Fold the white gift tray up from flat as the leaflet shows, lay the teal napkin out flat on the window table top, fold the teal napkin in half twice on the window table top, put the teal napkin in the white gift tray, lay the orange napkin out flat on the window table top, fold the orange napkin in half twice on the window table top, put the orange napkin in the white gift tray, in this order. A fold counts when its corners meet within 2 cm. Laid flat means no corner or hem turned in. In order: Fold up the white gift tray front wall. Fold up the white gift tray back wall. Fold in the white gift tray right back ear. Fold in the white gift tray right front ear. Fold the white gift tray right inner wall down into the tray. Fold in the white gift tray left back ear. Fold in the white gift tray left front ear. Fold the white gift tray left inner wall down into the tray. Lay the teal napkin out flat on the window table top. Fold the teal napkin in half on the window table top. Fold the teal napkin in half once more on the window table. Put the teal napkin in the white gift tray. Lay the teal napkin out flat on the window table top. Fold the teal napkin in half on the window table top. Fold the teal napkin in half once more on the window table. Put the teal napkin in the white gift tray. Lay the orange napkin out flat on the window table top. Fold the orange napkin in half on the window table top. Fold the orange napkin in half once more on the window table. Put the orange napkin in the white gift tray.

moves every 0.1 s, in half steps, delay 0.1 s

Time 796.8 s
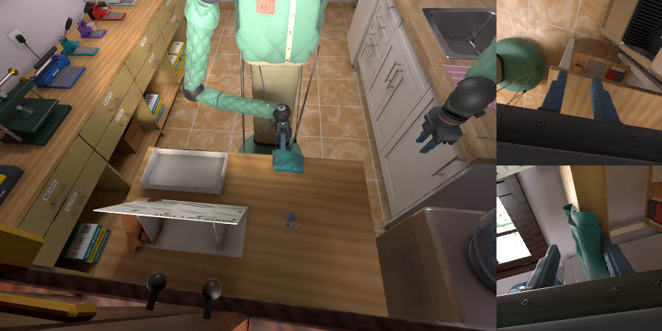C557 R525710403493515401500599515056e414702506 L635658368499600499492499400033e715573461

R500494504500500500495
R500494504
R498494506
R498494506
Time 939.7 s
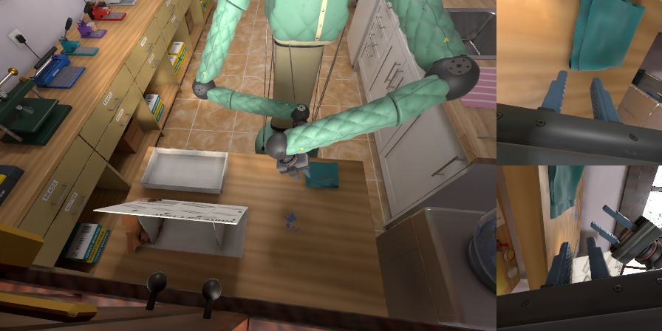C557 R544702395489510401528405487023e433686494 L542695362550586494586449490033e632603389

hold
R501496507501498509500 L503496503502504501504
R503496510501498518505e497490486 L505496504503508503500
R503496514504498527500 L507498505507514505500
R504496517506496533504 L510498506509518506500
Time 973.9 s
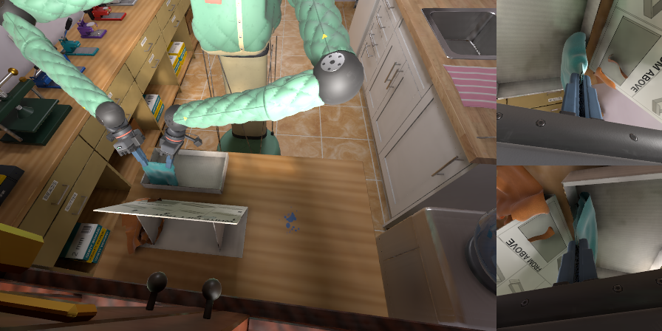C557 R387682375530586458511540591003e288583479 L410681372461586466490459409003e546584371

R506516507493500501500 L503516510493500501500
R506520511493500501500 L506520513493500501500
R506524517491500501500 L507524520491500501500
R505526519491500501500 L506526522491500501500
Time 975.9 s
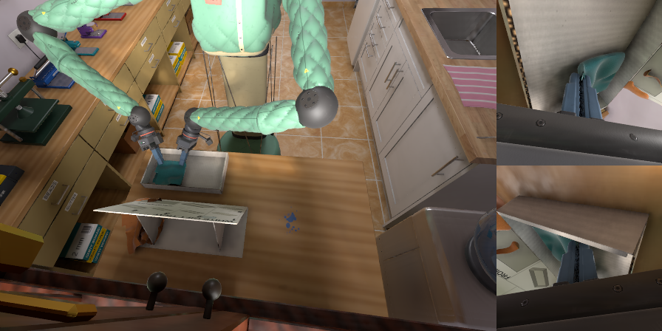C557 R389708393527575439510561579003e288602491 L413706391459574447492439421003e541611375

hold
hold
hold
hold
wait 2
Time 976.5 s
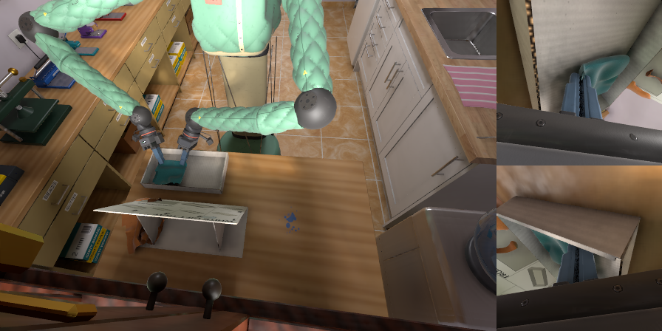C557 R390708394527574438510562578003e288604492 L413707392459573446492438422003e540613376

L503498499
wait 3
R501498503500500500514 L503496503500500500514
R501498503500500500507 L503496503500500500507
hold
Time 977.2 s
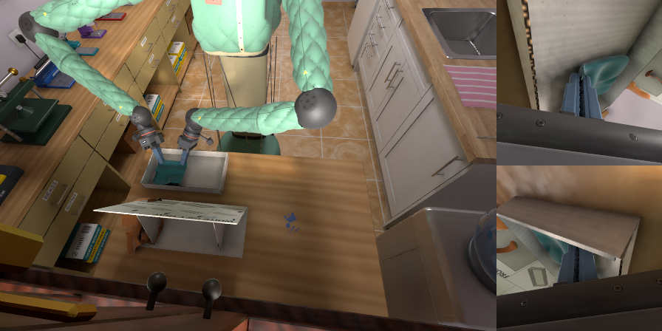C557 R390708394527574438510562578003e288604492 L413707391459574446492438422003e541613376

R504496502 L502498501
hold
L502498501500500500497
hold
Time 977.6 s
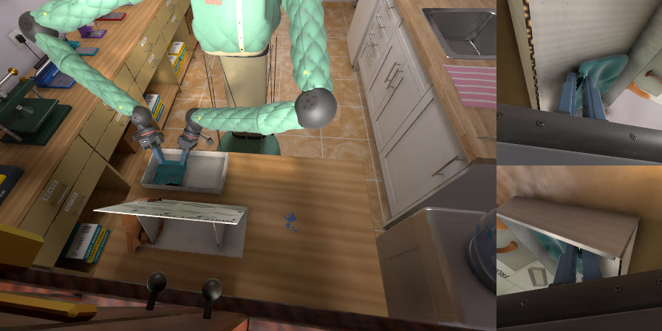C557 R390708394527574438510562578010e288604492 L413707391459574446492438422010e541613376

L501496503500500500506
hold
hold
hold
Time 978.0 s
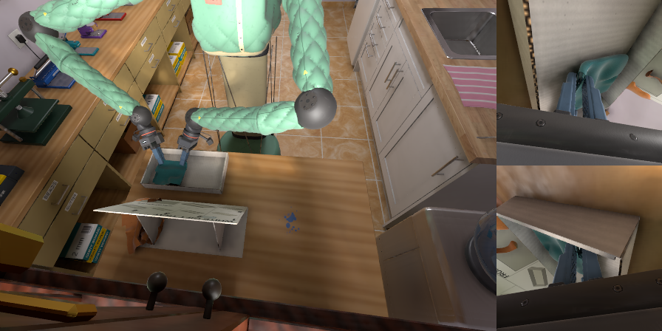C557 R390708394527574438510562578010e288604492 L413707391459574446491438422010e540613376

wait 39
R502496505 L503496503
R503492510502500501500 L503492510502500501500
R504488512 L503488514
R504486512502500501500 L503488514502500501500
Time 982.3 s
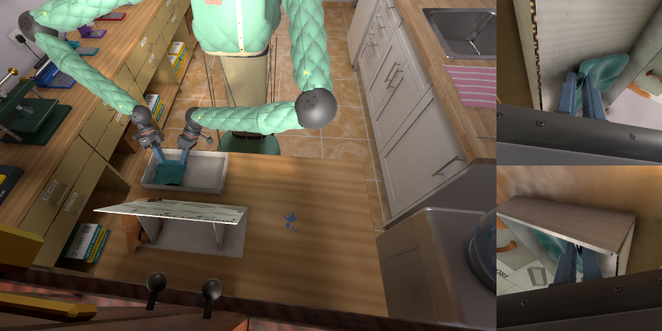C557 R390708395527574439510561579010e288603493 L413707393459574447492439421010e541613376

R505486515504500500500e499486493 L503486514503500499497
R505482515504500500500 L503482514504500500503
R503480514506500500500 L505478515506500500500e498482495
R504480517507500499500 L505478515507500499500
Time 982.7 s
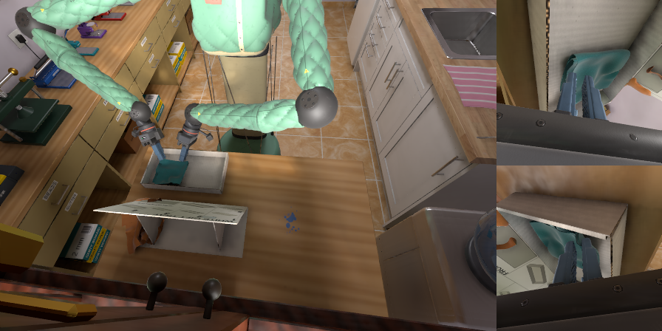C557 R390705398527576441510559580010e287600493 L413704395459576449492441420004e541612375

R504472512509500499504 L504472510510500497500
R501462507513500499500 L501464507515500500500
R501454503518500499506 L501456503518500499503
R504452502520500497500 L501450503518500499500e505454489
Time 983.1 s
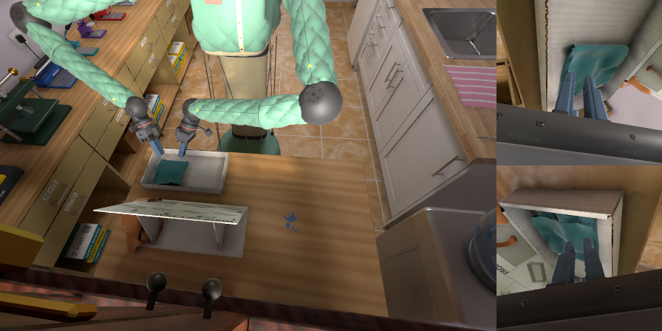C557 R390698399528580448510552585017e286596494 L414697397460580456491449415016e542607374

R505454498519498497509 L501452498518500499510
R502456490518498499500e502468473 L497456490518500499500
R502458484518500499509 L500458485519500497509
R502458479518500499500 L500458483518502499500
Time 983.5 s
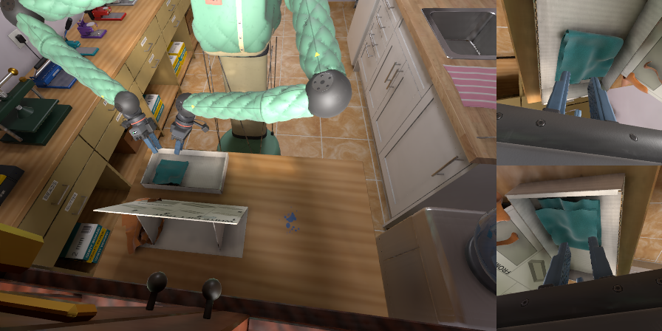C557 R390689398530586459511539591035e285589492 L413688395461586467490460409035e545597372

R501460481518500499509 L501458481516502498509
R499460482516500498500 L501460481516500498500
R499466487513500499500 L500466485513500499500e503468497
L500484496
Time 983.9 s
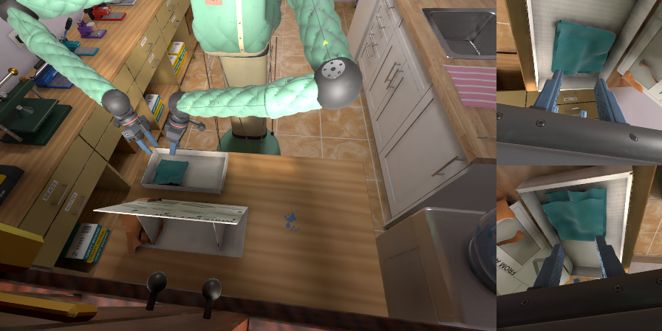C557 R390681393531590470512527595044e286584488 L413680391462590478490472405044e548589371

R504494502 L502494501
hold
hold
hold
hold
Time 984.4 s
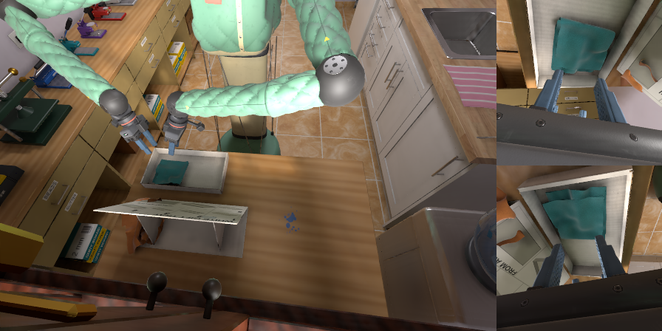C557 R390680393531591472511526596044e286582486 L413679390462590479489474404044e548586371

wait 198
R502500501503508499503 L515488491499498497500
R501504498507516499496 L531478478495498496500
R500510496511524500500 L545466464493498495500
R500512494515530500490 L551460458491498494500
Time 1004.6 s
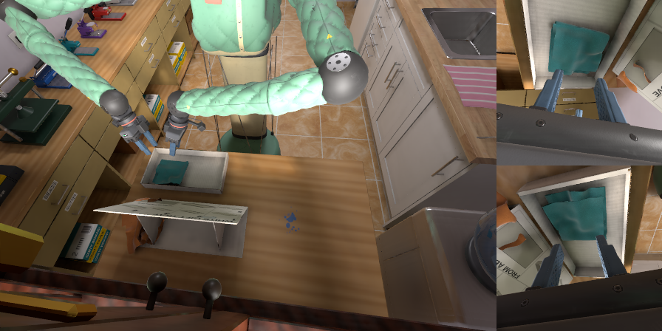C557 R390681393530591472517523596047e286583485 L415677388464591478490472404044e551584371

R500514494515534500500 L556456453491498494500e538450502
R502514494515534500500e512510464 L554456453492498493500
R500516496515536500500 L550452451490498492500
R499512493515536500495 L544446449490496492500
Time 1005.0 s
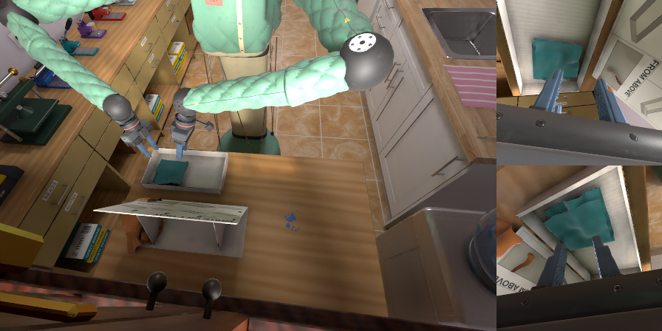C557 R389685391524594476539513591037e288585481 L426669378468591472490467406044e560573372

R500516496515534500500 L544452451493496491500
R500510494515532500497 L540446449493496491500
R500512494516532498500 L541446447494494489500
R500512496515534500500 L539446447494494489500
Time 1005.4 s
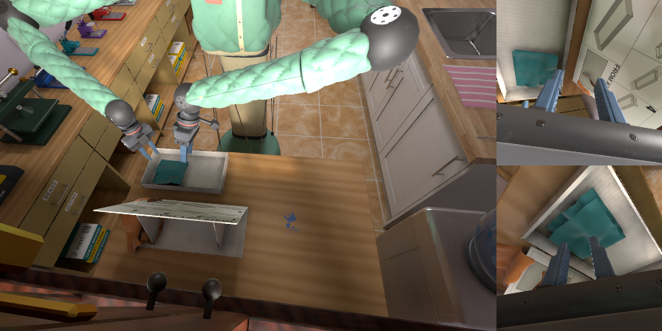C557 R389688389520596482562502579029e290587475 L435658366475591466490462408044e566562373

R500514496515536500500e514508465 L538444449493496491500
R502514494513534501497 L535452456493496491500e508462507
R502514494511534500507 L529462464494496493500
R500514496510536502500 L521470476496498494500
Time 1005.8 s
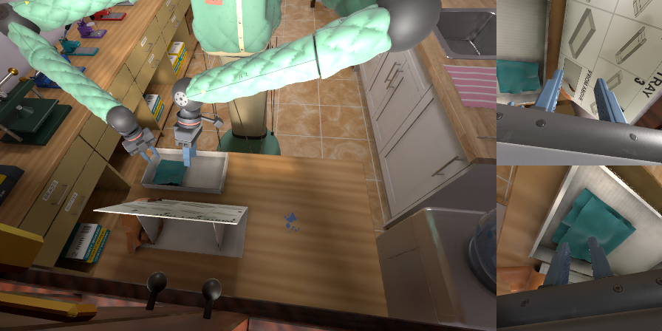C557 R389691388516598488580494560026e292588470 L443648355483590461490459409044e571553375

R500516496510536502500 L513486490
R502516494509538504497
R500516496509536504500
R500516496508536501506
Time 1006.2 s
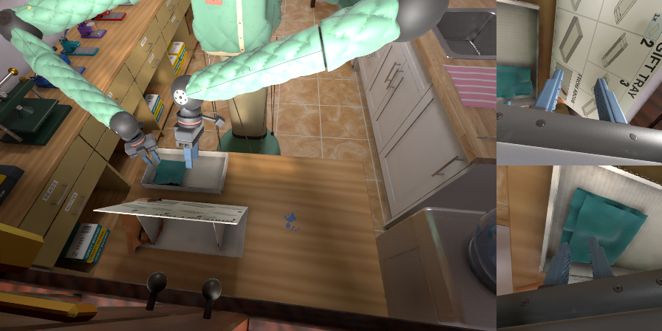C557 R389695386512599491593492536026e294591466 L445644352486590459490458410044e572550376

R501516498508536501500e515510474 L503496503
R501514498510536502500
R502512496510534502500
R502514496507530503500
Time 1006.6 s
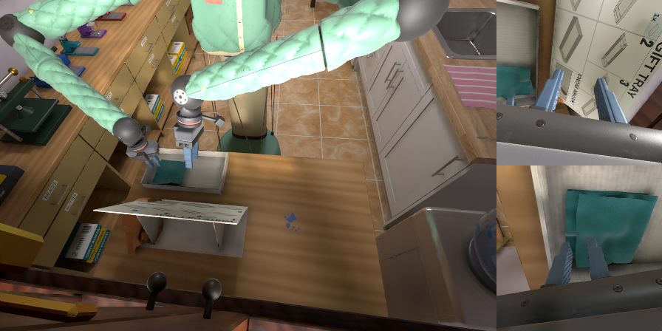C557 R389699385509599495599491509022e296593463 L445644352486590459490458410044e572549376

R501510498506524502503
R503506499504518502500
R502500501502510501497
hold
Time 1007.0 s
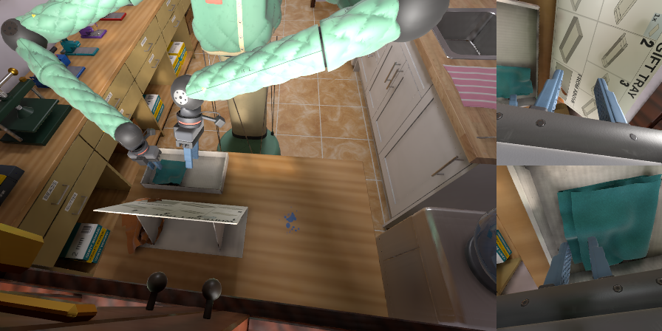C557 R389702384507600499599492490025e298595461 L445644352486590459490458410044e572549376

hold
hold
hold
hold
R499510502
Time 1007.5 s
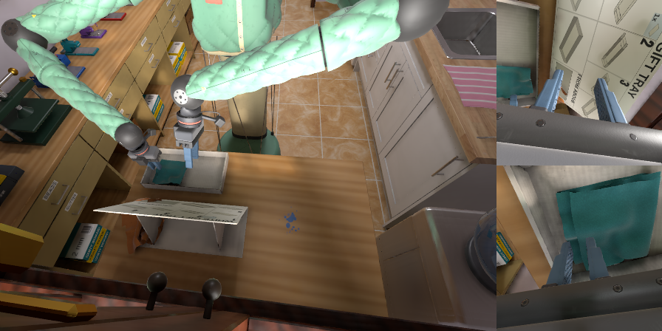C557 R389702384507600499599493488020e298595461 L446644352486590459490458410044e572549376

R496522500
R496528500
R497528501
R501524503
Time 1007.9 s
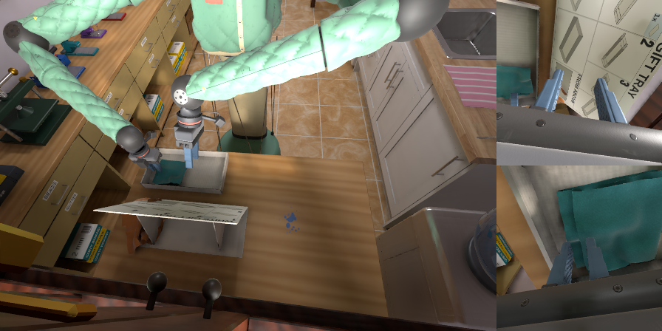C557 R388706384507600499599493488020e298597460 L446644352486590459490458410044e572549376

R501518503e509508484
R501510503
R502504501
hold
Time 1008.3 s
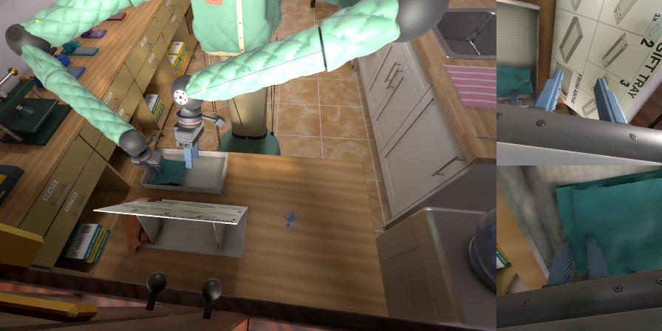C557 R387711384507600499599492488020e299599459 L446644352486590459490458410044e572550376

L501498503
hold
hold
hold
hold
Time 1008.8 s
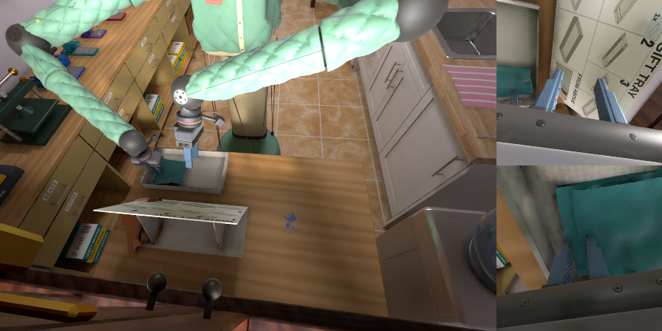C557 R387711384507600499599493488020e299599459 L445644352486590459490458410044e572550376

hold
R499502502500500500497
R497502501500500500493
R497502501
R497502503500500500497
R497502503
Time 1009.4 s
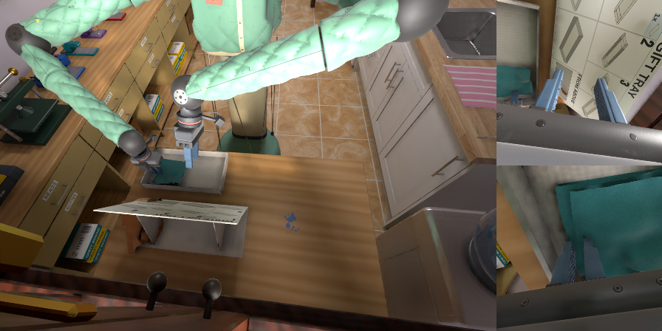C557 R387711384508600499599492488011e299599459 L445644352486590459490458410044e572550376

R497502503500500500497
R497502503
R497502503
hold
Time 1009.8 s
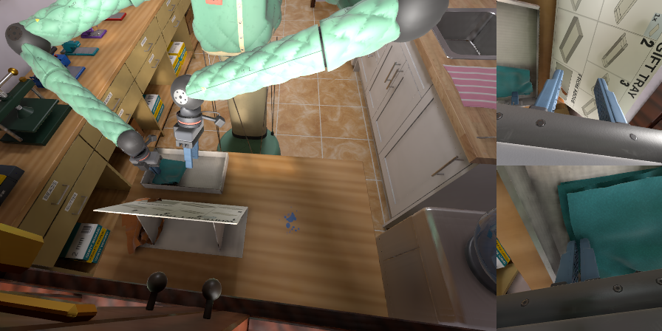C557 R386711384508600499599492488006e298598460 L445644352486590459490458410044e572550376

R498502504
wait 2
R500494504
R500484504
R501472503
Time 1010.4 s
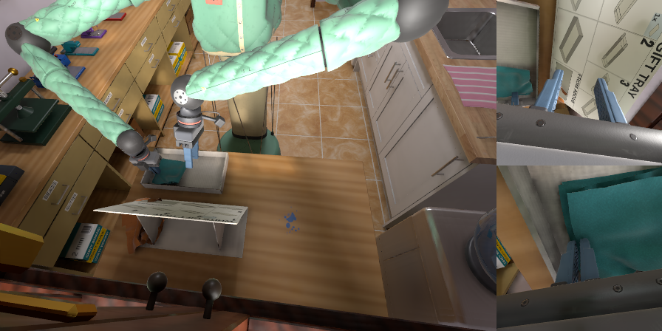C557 R386711384508600499599492488005e298598461 L445644352486590459490458410044e572550376

R501458503
R504444502
R506434500499500502528e497476497
R505430498
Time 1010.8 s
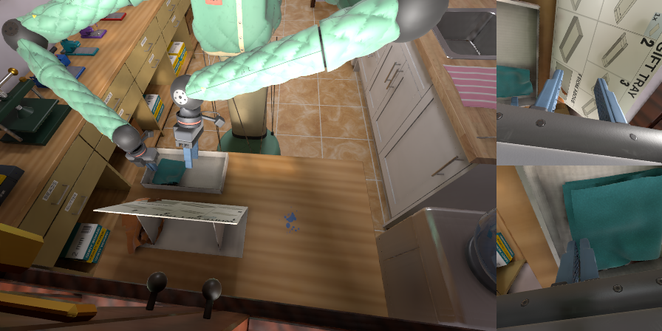C557 R385703384508600499599492488005e296595463 L445644352486590459490458410044e572550376

R503436499500500500540
R502452501500500500528
R501470503
R501486503
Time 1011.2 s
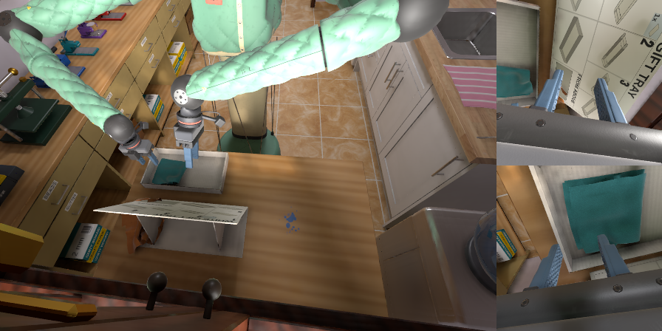C557 R386690384507600498599493488050e295590464 L446644352486590459490458410044e572550376

R501492503
hold
hold
R495494491500492500503
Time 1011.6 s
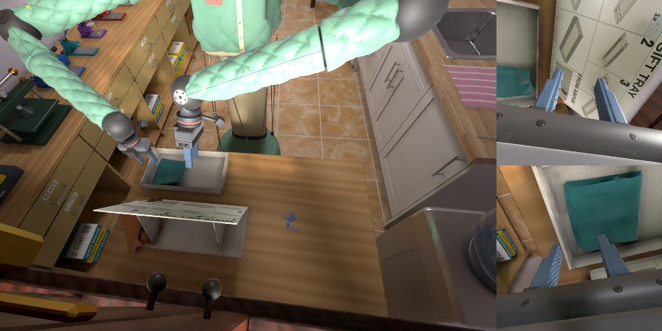C557 R386689384507600499599493488050e294590465 L445644352486590459490458410044e572550376

R484488481499482497510
R474482472497474497500e503488493
R468478468496468498506
R467474465496466498500
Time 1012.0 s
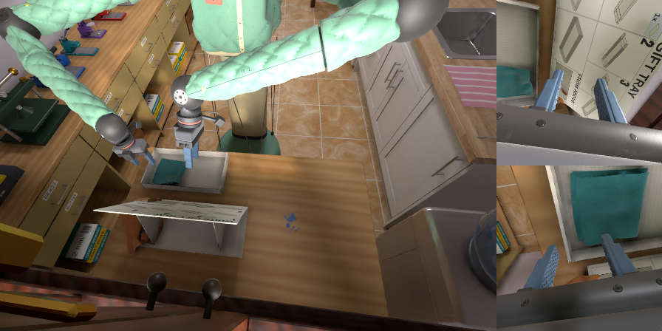C557 R382687380509600499600491500060e294588465 L445644352486590459490458410044e572549376

R469476466494464498507
R467474463494464498500
R466476462496466498506
R466476460496464498500
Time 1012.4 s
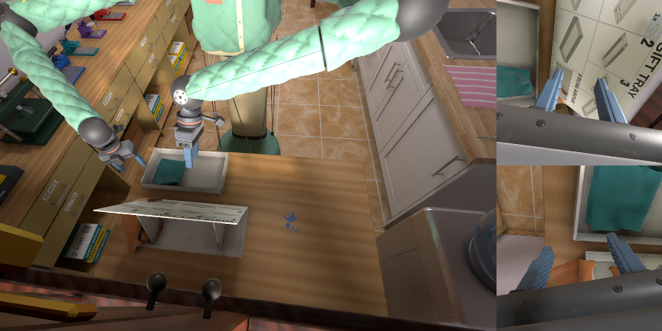C557 R374682372511599498596490526073e293585466 L445644352486590459490458410044e572549376

R468480461494464498507
R470478462494466498500e508494480
R470476462494466498504
R473480459494466498500
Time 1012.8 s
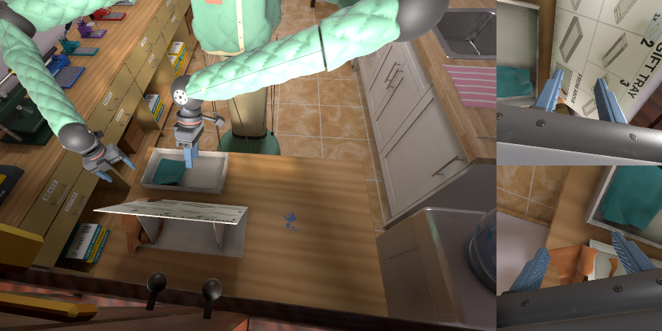C557 R367678363514599498585489551086e294584465 L445644352486590459490458410044e572549376

R474490457494466498504
R476494452493464497500
R479500451491466496504
R480502449491466496500e521508459
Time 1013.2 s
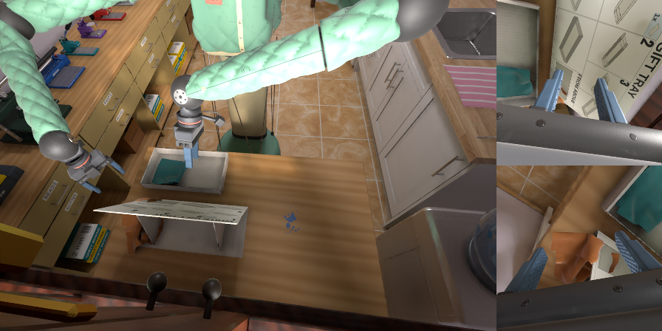C557 R360676354516599498569490572094e295584462 L445644352486590459490458410044e572549376

R480500449491466496504
R479496451493466497500
R478498452493466497503
R479500451491466496500
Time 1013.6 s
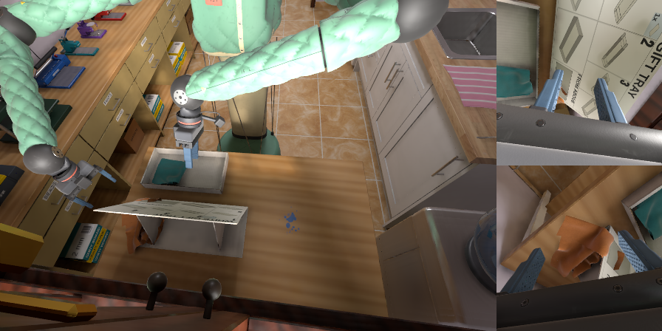C557 R356677342520598497548493587102e298585457 L445644352486590459490458410044e572550376

R483502452491466496503
R482502454493468497500
R480500458493470497500
R487498469493478497500e527512459
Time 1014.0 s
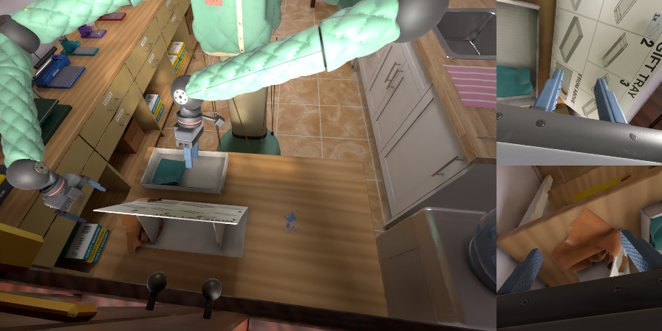C557 R351678331524597497524497597108e302588450 L445644352486590459490458410044e572550376

R491498479494484498500
R496494488
R501496498499498502500
hold
